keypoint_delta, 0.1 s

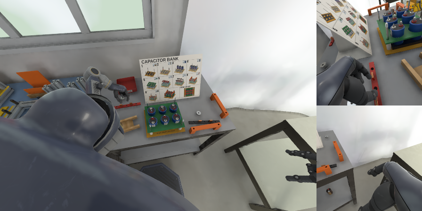R 498 449 50, -40 87 30, 63 2 78, 94, tips 15 -9 124, 24 98 127, 6 102 125, -10 40 66, -21 39 59. L -235 569 450, 12 94 -31, -92 -1 -39, 15, tips 15 -25 125, 15 -68 125, 7 -43 74, -10 -40 66, -22 -39 60. Base. Head 35 54. Camera 631, 0 81 58, 100 0 0

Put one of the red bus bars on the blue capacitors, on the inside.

R500500500497500497503501504t500500500i500504498m500500500r500500500l500500500 L509499497487504511490503503t500500500i500500500m500501499r500500500l500500500 B500500500 E500500
